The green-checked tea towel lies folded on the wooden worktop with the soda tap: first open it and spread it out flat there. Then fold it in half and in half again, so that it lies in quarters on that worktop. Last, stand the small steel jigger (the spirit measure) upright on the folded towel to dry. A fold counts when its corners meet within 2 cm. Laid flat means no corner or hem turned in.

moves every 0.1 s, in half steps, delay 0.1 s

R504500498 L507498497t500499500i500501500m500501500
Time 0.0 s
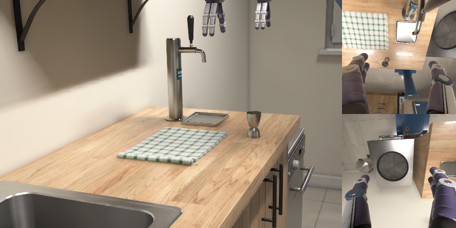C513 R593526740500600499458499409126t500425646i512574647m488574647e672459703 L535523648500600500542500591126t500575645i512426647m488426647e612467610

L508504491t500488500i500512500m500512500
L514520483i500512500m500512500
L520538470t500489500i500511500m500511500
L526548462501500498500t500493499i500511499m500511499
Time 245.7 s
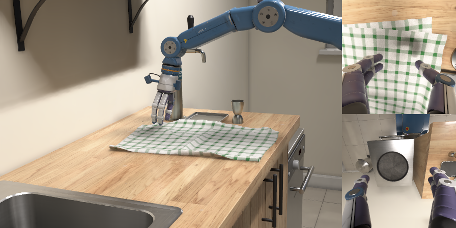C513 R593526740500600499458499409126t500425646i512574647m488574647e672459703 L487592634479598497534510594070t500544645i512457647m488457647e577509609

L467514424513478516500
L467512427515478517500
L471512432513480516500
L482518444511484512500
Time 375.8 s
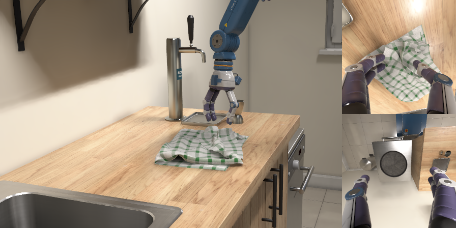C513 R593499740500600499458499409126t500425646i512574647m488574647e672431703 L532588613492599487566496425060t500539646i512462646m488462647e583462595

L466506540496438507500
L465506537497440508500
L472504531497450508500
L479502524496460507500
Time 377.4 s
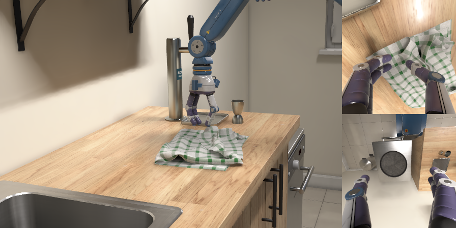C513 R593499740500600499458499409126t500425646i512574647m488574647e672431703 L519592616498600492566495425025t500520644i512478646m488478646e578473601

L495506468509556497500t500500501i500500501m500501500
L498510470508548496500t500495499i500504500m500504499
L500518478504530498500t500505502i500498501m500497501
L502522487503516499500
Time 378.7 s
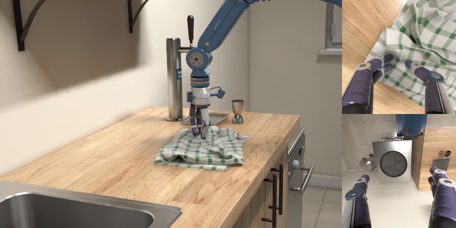C513 R593499740500600499458499409126t500425646i512574647m488574647e672431703 L518599611499600501529501404024t500521645i512480647m488479646e575479592

Lt500495500i500505500m500504500
Lt500495500i500505500m500504500
Lt500495500i500505500m500504500
Lt500495500i500505500m500504500
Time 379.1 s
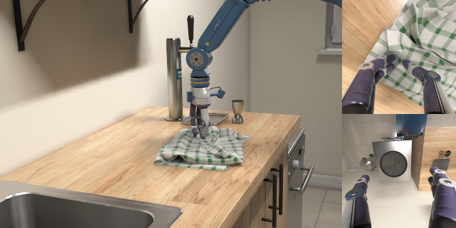C513 R593499740500600499458499409126t500425646i512574647m488574647e672431703 L518599611500600501529501404013t500515645i512486647m488484646e575479592

Lt500495500i500505500m500504500
Lt500495500i500505500m500504500
Lt500495500i500505500m500504500
Lt500495500i500506500m500504500
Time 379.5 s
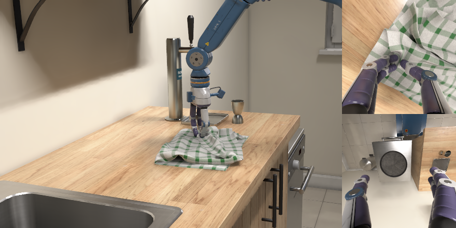C513 R593499740500600499458499409126t500425646i512574647m488574647e672431703 L518599611500600500529501404003t500510646i512491647m488489646e575479592

Lt500494499i500506499m500505500
Lt500494499i500507499m500505500
Lt500498499i500503499m500506500
Lm500507499
Lm500508499
Lt500492497i500507497m500505498
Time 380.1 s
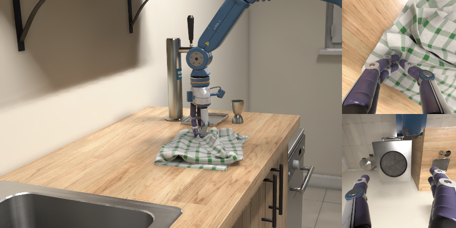C513 R594499740500600499458499409126t500425646i512574647m488574647e672431703 L518599611499600501529501404000t500509647i512493648m488493648e575479592

Lt500483492i500514494m500511494
Lt500475486i500520490m500517490
Lt500473485i500521489m500519490
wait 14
L502492494
L500486493
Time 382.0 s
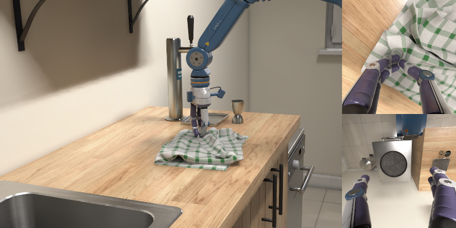C513 R593499740500600499458499409126t500425646i512574647m488574647e672431703 L518599611500600500529501404000t500508646i512494647m488495647e575479592

L494478491497496501500
L489474488497494501500
L481470485499490502500
L478470483500488500500
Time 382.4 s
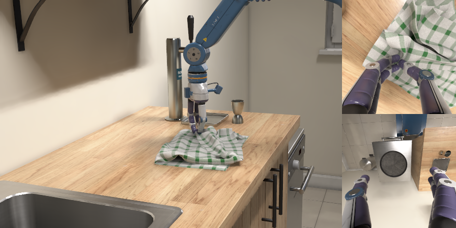C513 R593499740500600499458499409126t500425646i512574647m488574647e672431703 L515595610499600500532500405000t500507646i512494647m488495647e575478592

L479474481500488500500
L484480484500490500500
L493488488
hold
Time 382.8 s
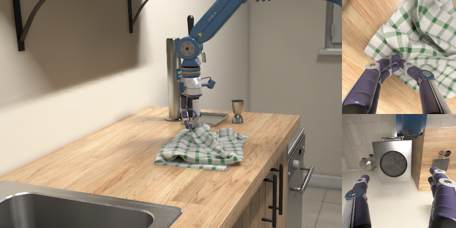C513 R593499740500600499458499409126t500425646i512574647m488574647e672431703 L510591607500600500539501408000t500507646i512494647m488495647e575478590

hold
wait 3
L503498495
hold
hold
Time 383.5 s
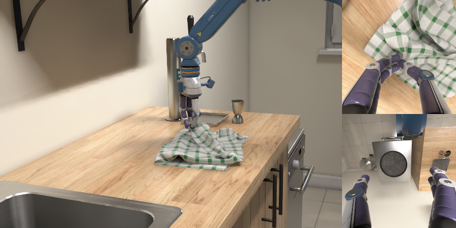C513 R593499740500600499458499409126t500425646i512574647m488574647e672431703 L510591607500600500539501408000t500507646i512494647m488495647e575478590

L505496496
hold
L503496492497498501500
L495494489497494501500
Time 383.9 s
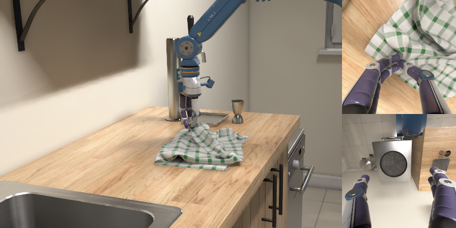C513 R593499740500600499458499409126t500425646i512574647m488574647e672431703 L510590608500600500539500408000t500507646i512494647m488495647e575478590

L483490489500490500500
L472484484500486500500m500518490
L465482481500482500500
L467484480500480500500
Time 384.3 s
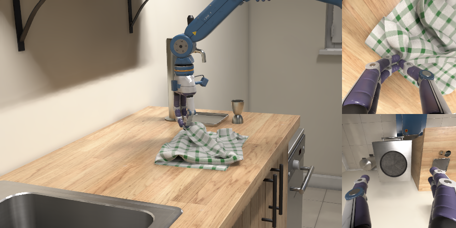C513 R593499740500600499458499409126t500425646i512574647m488574647e672431703 L505589606500600500545500411000t500507646i512494647m488495647e574480590

L475490480498482499500t500476486
L482498480498482499500
L490508479498484499500
L497520476500484500500
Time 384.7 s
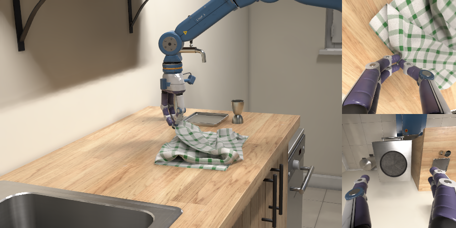C513 R593499740500600499458499409126t500425646i512574647m488574647e672431703 L496587603500600500557500418000t500507646i512494647m488495647e572487591

L504530476501486503500
L510538475501484503500
L510538475501484503500
L513532477499488502500
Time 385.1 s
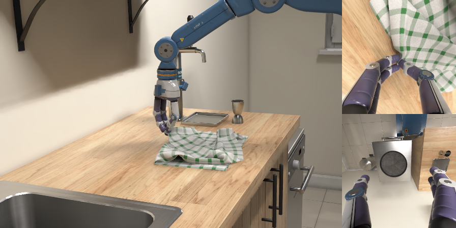C513 R593499740500600499458499409126t500425646i512574647m488574647e672431703 L491591599496600501565503424000t500507646i512494647m488495647e570494590

L520528482500490500500
L528522487
hold
L538512494
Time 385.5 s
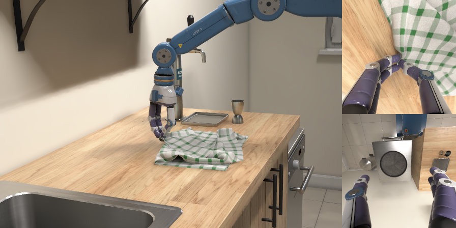C513 R593499740500600499458499409126t500425646i512574647m488574647e672431703 L487594597492600501569506428000t500507646i512494647m488495647e570500589

hold
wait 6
L543516493t500480488i500517491m500515492
Lt500494495i500503496m500502497
Lt500511499i500488499m500487499
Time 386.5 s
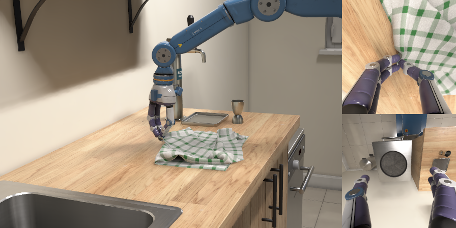C513 R593499740500600499458499409126t500425646i512574647m488574647e672431703 L487594597492600501569507428000t500507646i512494647m488495647e570500589

L545516494t500517500i500483500m500483500
Lt500519501i500482501m500482501
Lt500511501i500490501m500490501
Lt500503500
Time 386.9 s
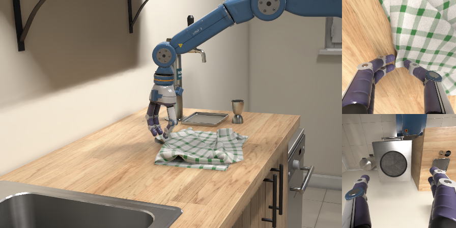C513 R593499740500600499458499409126t500425646i512574647m488574647e672431703 L487594597492600501569507428023t500521645i512481647m488481646e570500589

hold
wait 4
L543514493
hold
hold
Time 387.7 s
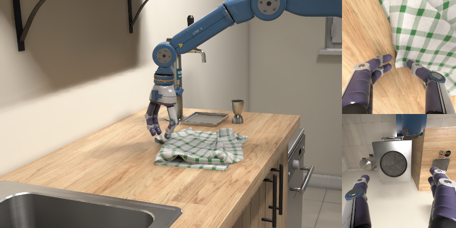C513 R593499740500600499458499409126t500425646i512574647m488574647e672431703 L487594597492600501569507428030t500524645i512477647m488477647e570499589

hold
L539498495
L539480495499498494500
L544468499499496494500
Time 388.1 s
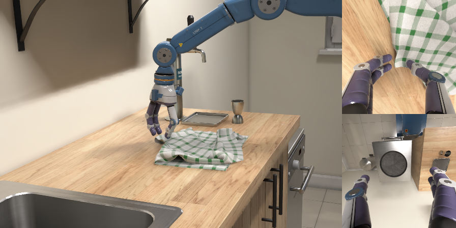C513 R593499740500600499458499409126t500425646i512574647m488574647e672431703 L487593597492600501569507428030t500524645i512477647m488477647e570498589

L553466504497492493500
L563468514496484495500
L578476524495476497500
L592488531494472494500
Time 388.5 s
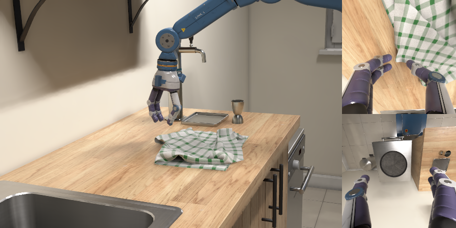C513 R593499740500600499458499409126t500425646i512574647m488574647e672431703 L491583599490600500573507432030t500524645i512477647m488477647e572485588

L594490532494472494500
L590488532493470496500
L584486533494470498500
L570488528497474498500
